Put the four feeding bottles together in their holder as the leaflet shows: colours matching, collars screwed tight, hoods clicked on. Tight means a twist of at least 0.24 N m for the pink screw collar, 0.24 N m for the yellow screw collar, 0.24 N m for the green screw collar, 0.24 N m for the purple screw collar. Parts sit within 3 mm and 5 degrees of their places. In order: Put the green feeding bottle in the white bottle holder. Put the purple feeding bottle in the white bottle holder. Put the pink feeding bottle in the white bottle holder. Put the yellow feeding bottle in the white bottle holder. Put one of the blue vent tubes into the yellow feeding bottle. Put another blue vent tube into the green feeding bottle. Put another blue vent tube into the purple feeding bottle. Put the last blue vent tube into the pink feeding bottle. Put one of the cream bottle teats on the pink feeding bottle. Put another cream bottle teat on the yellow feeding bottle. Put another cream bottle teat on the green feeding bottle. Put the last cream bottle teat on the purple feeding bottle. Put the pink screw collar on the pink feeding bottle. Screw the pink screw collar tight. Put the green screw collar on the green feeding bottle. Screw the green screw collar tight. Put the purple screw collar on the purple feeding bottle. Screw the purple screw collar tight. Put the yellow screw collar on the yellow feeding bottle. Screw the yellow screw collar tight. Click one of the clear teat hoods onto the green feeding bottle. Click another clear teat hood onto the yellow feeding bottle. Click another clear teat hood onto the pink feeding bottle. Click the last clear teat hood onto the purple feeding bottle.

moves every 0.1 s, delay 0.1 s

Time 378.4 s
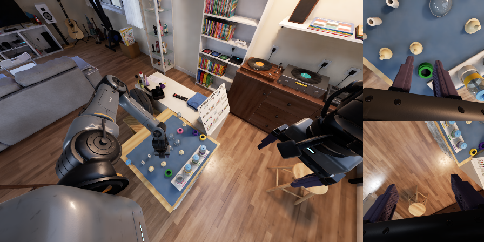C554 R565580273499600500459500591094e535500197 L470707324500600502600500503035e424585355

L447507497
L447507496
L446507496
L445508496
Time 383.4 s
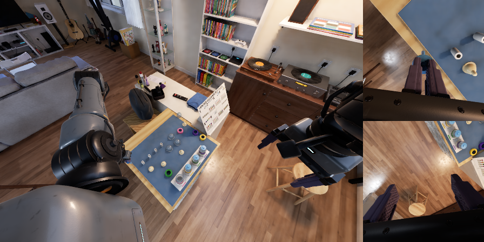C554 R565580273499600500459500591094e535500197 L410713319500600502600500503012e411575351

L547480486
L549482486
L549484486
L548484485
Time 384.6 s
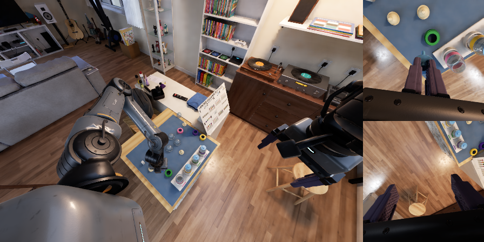C554 R565580273499600499459500591094e535500197 L477690298501600501600499502012e441595356

L546497485
L539501487e553510492
L529506491e543500493
L518513496
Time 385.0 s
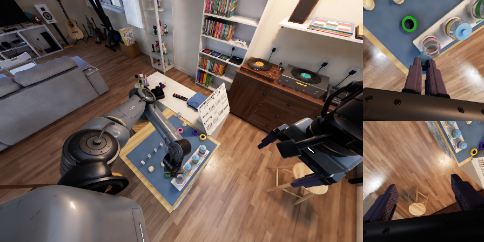C554 R565580273499600499459500591094e535500197 L495690292500600502600500503012e459601353

L508520497500500500500
L501524499
L499524500
L499520501
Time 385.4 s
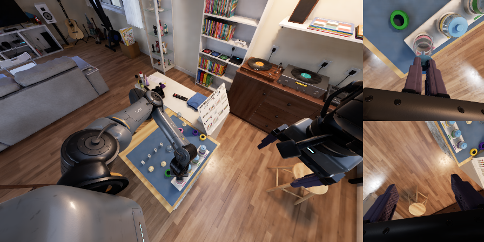C554 R565580273499600499459500591094e535500197 L500698291499600502600501503012e465604351

L500515500
L500511500
L500507500
hold
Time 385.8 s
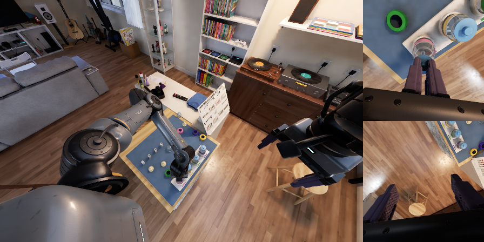C554 R565580273499600500459500591094e535500197 L499705291500600502600500503012e464607350

hold
hold
L500502500
L500504501
L500504500
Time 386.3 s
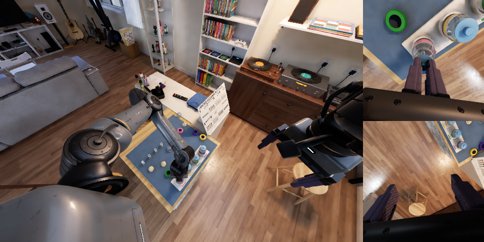C554 R565580273499600500459500591094e535500197 L500706291500600502600500503012e464608349

L500504500
L500505500
L500505501
L500504501
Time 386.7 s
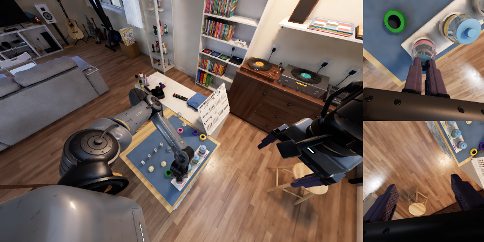C554 R565580273499600500459500591094e535500197 L499708291500600502600500503012e463608349

L501504500
L501504500
L500504500
L499504500
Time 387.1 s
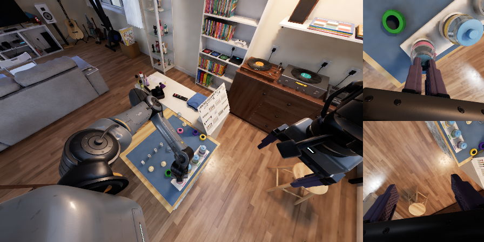C554 R565580273499600500459500591094e535500197 L500710291500600502600500503012e463609349

L499504500
L500500500
hold
hold
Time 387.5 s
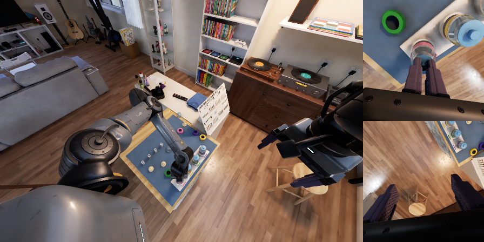C554 R565580273499600500459500591094e535500197 L500711291500600502600500503012e463609349

hold
hold
hold
L500500500500500500526
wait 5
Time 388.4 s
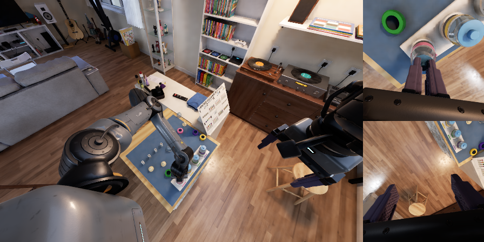C554 R565580273499600500459500591094e535500197 L500711291500600502600500503013e463609349

hold
hold
L500498500
L500491500
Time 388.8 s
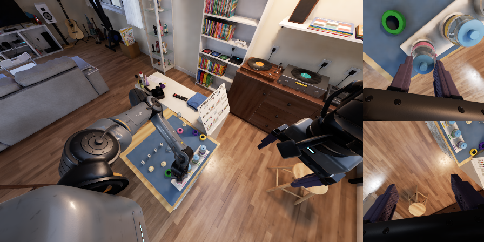C554 R565580273499600500459500591094e535500197 L500711291500600502600500503038e463609349

L499485500
L495482502
L490484504
L481491507
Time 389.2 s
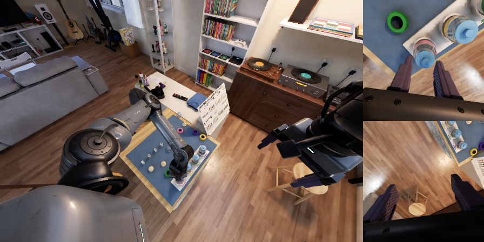C554 R565580273499600500459500591094e535500197 L498704292500600502600500503038e462607350

L472499511
L463506514
L458511515
L455515515
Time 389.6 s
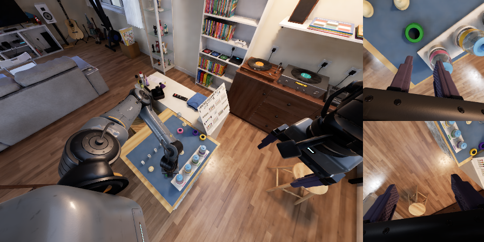C554 R565580273499600500459500591094e535500197 L482705298500600502600500503038e445600354

L455517514
L455519515
L457521515
L461521515
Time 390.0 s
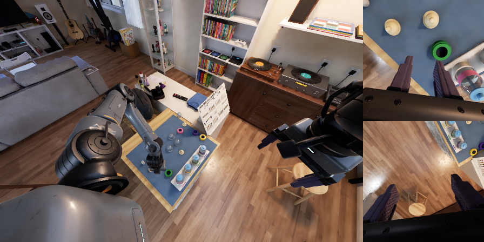C554 R565580273499600500459500591094e535500197 L465713304499600502600501503038e432595354

L465519514
L471516511
L478514508
L485512505
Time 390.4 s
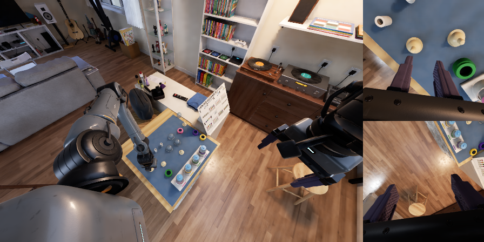C554 R565580273499600500459500591094e535500197 L450721309500600502600500503038e424592353

L489510504
L494508502
L497506501
L499503500
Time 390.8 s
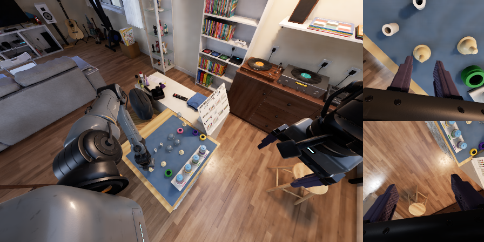C554 R565580273499600500459500591094e535500197 L446725311500600502600500503038e423593353

hold
hold
L500501500
L499503501
L499504501
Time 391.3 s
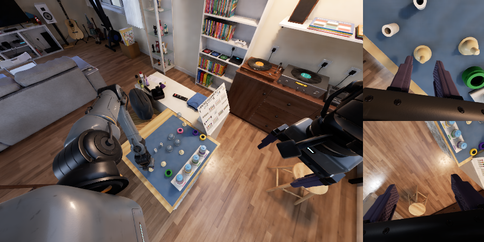C554 R565580273499600500459500591094e535500197 L446726311500600502600500503038e424594352

L500505500
L500506500
L499506500e506505500
L499505500
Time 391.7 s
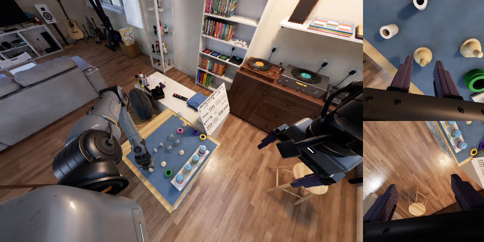C554 R565580273499600500459500591094e535500197 L445728311500600502600500503038e424596352

L500505501
L499506500
L500506500
L501506500
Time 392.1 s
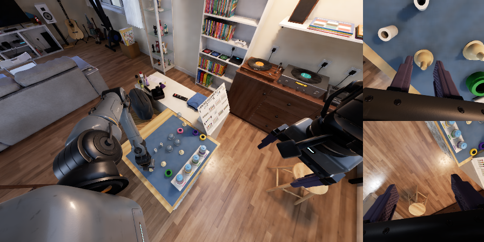C554 R565580273499600500459500591094e535500197 L445731311500600502600500503038e426598352

L500505500
hold
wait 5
L499500500
hold
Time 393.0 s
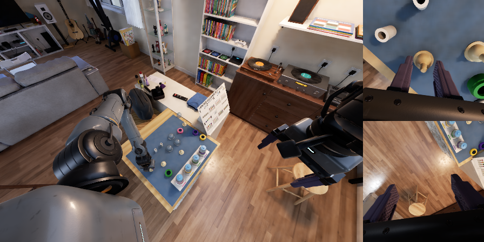C554 R565580273499600500459500591094e535500197 L445732311500600502600500503038e427599352

hold
hold
L500500500500500500469
hold
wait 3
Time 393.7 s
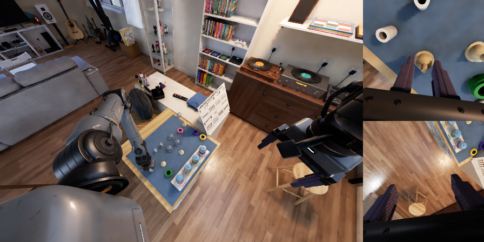C554 R565580273499600500459500591094e535500197 L445732311500600502600500503025e427599352

L500500500
hold
hold
L501500499499500500496
L501492499
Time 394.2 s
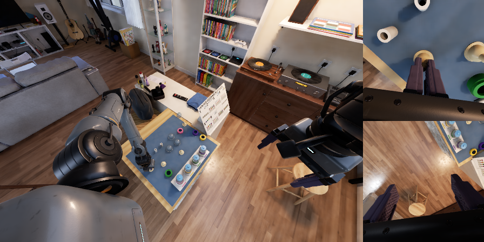C554 R565580273499600500459500591094e535500197 L445732311500600502600500503010e427599352

L502482500
L505476499
L513473495
L523471491
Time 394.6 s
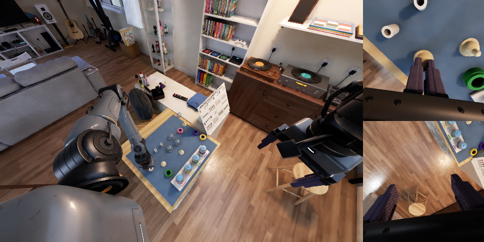C554 R565580273499600500459500591094e535500197 L446725311500600501600500503009e424593353

L532471488
L538471486
L541473484
L543476484
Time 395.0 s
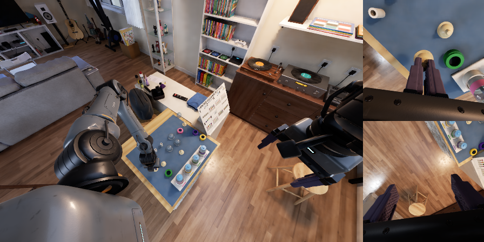C554 R565580273499600500459500591094e535500197 L459712306500600501600500503009e426590354

L545478484
L546480484e547518501
L545483484
L542486485
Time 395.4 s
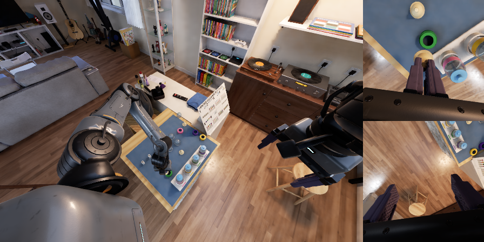C554 R565580273499600499459500591094e535500197 L479702299500600501600500503009e441597355

L536491486501500501500
L529497489
L521502492
L513505495
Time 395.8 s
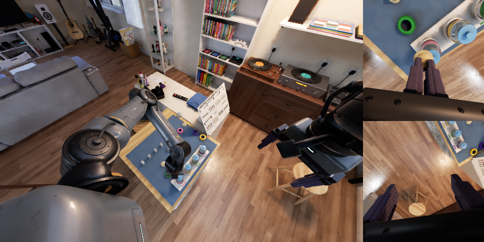C554 R565580273499600499459500591094e535500197 L495697293500600502600500503009e460603352

L509506496
L505506498
L501504499
hold
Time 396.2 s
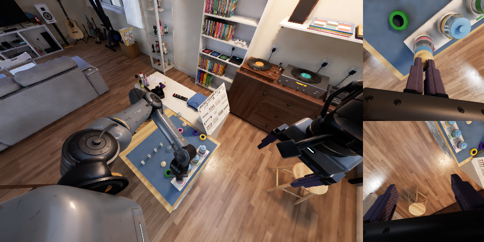C554 R565580273499600500459500591094e535500197 L500700291499600502600501503009e464606350

hold
L500501500
hold
hold
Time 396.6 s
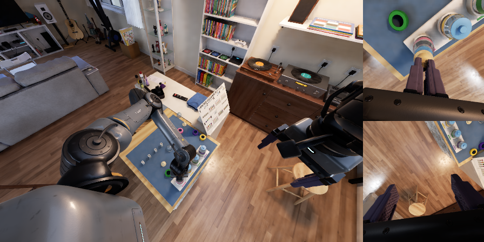C554 R565580273499600500459500591094e535500197 L500700291499600502600501503009e464606350

L500501500
L500503500
L500504500
L500504500
L500504500
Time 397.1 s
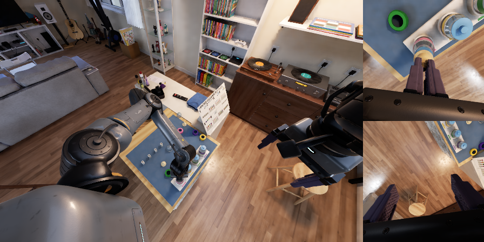C554 R565580273499600500459500591094e535500197 L500702291499600502600501503009e464606350

L500505501
L500506501
L500506500
L500505499
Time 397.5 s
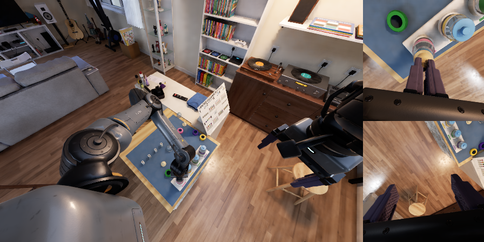C554 R565580273499600500459500591094e535500197 L500704291499600502600501503009e463607350

L500505500
L500506500
L500500500
hold
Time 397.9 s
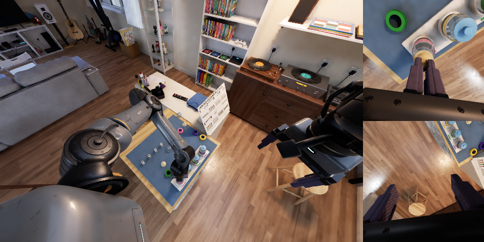C554 R565580273499600500459500591094e535500197 L500705291500600502600500503009e463608349

hold
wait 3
L499500500500500500528
hold
hold
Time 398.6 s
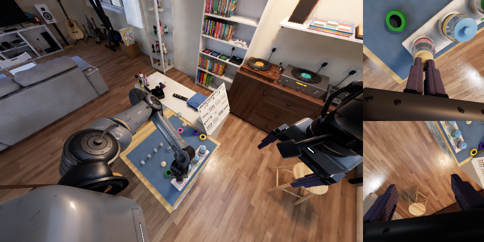C554 R565580273499600500459500591094e535500197 L499705291499600502600500503009e463608349

hold
hold
hold
L500498500
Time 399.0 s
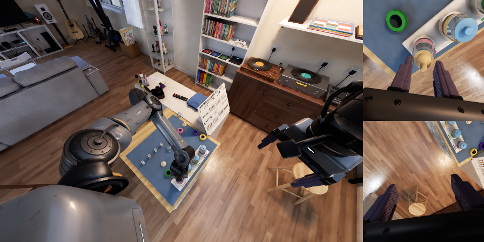C554 R565580273499600500459500591094e535500197 L499705291499600502600501503037e463608349

L500490500
L500482501
L498479504
L494480507
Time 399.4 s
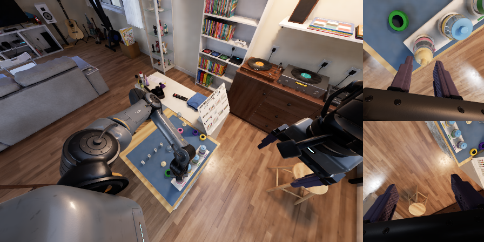C554 R565580273499600500459500591094e535500197 L499699292500600502600500503037e463605351

L486488512
L480499517
L473512523
L468521528
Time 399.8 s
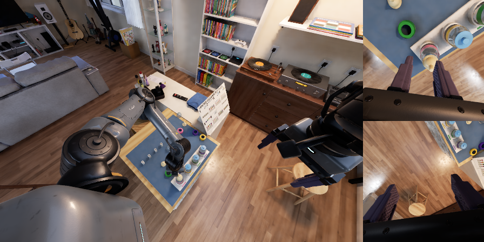C554 R565580273499600500459500591094e535500197 L493697297500600502600500503037e455601354

L466527530
L467530529
L468532527
L471531525
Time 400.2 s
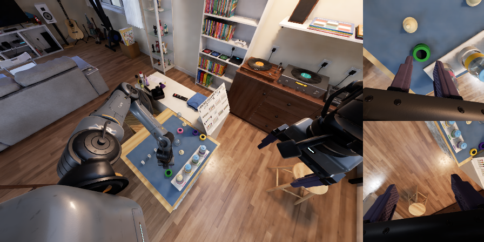C554 R565580273499600500459500591094e535500197 L478709310499600502600501503037e437595355

L478527520
L485523516500500499500
L491519511
L493514506
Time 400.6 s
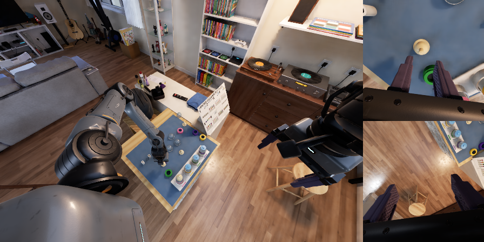C554 R565580273499600500459500591094e535500197 L468722319500600502600500503037e431595354

L497510503
L498508502e505503500
hold
hold
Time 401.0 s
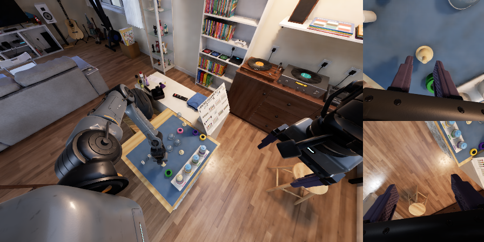C554 R565580273499600500459500591094e535500197 L467725320500600502600500502037e432596354

hold
hold
L500502500
L500504499
L500505499
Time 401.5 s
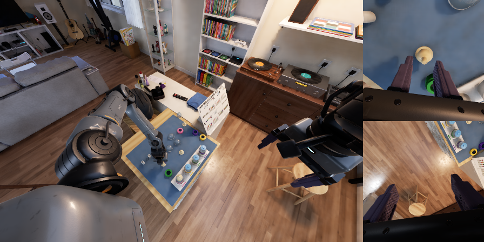C554 R565580273499600500459500591094e535500197 L467726320500600502600500503037e432597354

L501506500
L501506500
L501506500
L500505500
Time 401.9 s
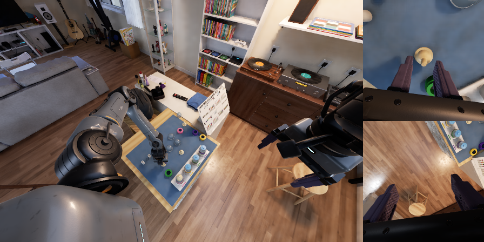C554 R565580273499600500459500591094e535500197 L468729320500600502600500503037e434599353

L500505500
L500506499
L501506499
L500506500
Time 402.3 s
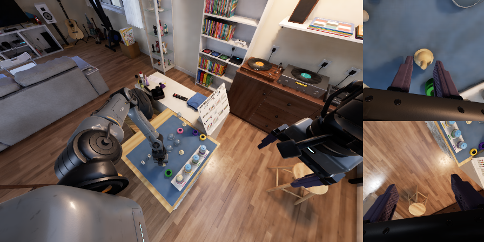C554 R565580273499600500459500591094e535500197 L468731320500600502600500503037e434600353

L500505501
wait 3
L500500500500500500469
hold
hold
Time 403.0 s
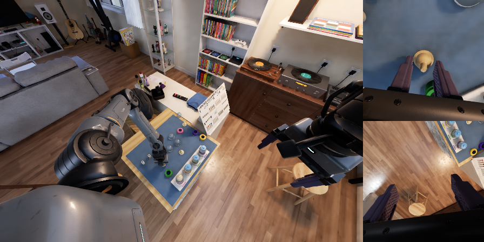C554 R565580273499600500459500591094e535500197 L468732320500600502600500503037e435601353

hold
hold
hold
hold
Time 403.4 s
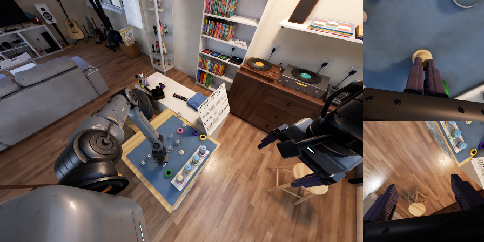C554 R565580273499600500459500591094e535500197 L468731320500600502600500503009e435601353

hold
L502499499500500500496
L502491499
L502481500
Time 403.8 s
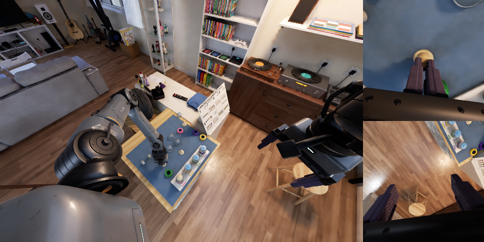C554 R565580273499600500459500591094e535500197 L468730320500600502600500502009e434600353

L505474501
L515470498
L526467493
L534467490
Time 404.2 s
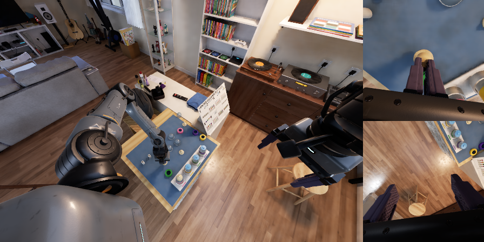C554 R565580273499600500459500591094e535500197 L473719319500600502600500503009e432595354

L539469489
L542471488
L544473487e536505502
L545476487
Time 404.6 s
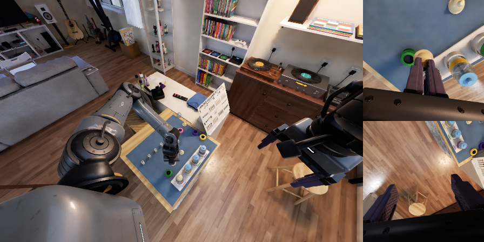C554 R565580273499600499459500591094e535500197 L493704313500600502600500503009e444595356

L543481489
L537487490
L530493492
L523500495
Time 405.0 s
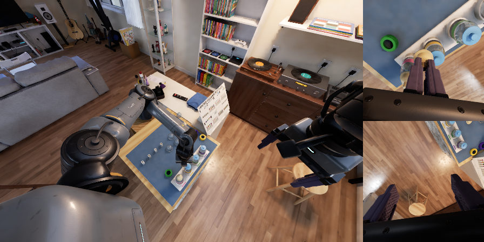C554 R565580273499600499459500591094e535500197 L508697309500600502600500503009e456598355

L515506496
L509507497
L504507499
L501505500
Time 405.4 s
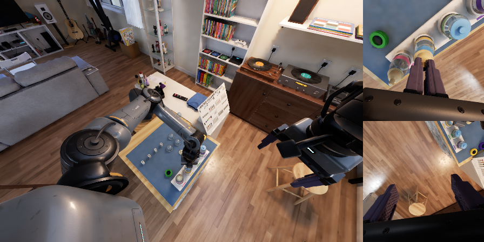C554 R565580273499600500459500591094e535500197 L514700308500600502600500503009e464601352

hold
hold
hold
L500502499
L500505499
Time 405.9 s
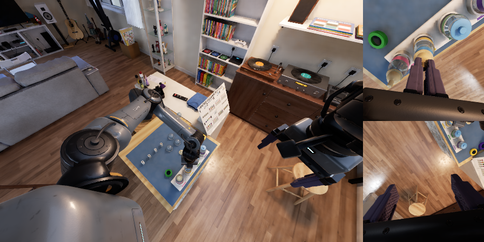C554 R565580273499600500459500591094e535500197 L514700308500600502600500503009e464601352

L500506499
L501505499
L501505500
L500506500
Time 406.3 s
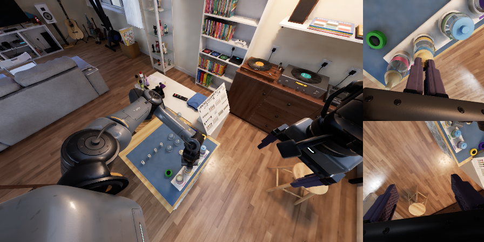C554 R565580273499600500459500591094e535500197 L515703307500600502600500502009e464602352

L499500499
L500495499
hold
hold
